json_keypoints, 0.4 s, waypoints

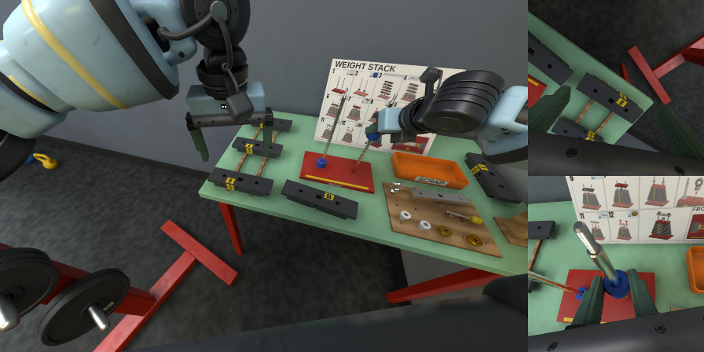R 589 -366 187, 70 -10 -71, -14 -99 0, 30. L 488 14 237, 0 0 -100, 0 100 0, 110. Base. Head -7 49. Camera 216 -9 468, 66 -8 -75, -12 -99 0
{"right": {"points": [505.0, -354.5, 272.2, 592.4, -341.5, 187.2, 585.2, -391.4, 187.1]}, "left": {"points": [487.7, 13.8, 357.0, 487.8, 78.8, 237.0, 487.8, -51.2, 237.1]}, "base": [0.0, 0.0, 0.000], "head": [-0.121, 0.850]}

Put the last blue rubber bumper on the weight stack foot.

{"right": {"points": [504.6, -353.7, 179.4, 589.9, -355.6, 94.3, 587.0, -375.4, 94.3]}, "left": {"points": [487.9, 13.7, 357.0, 487.9, 78.7, 237.0, 487.9, -51.3, 236.9]}}
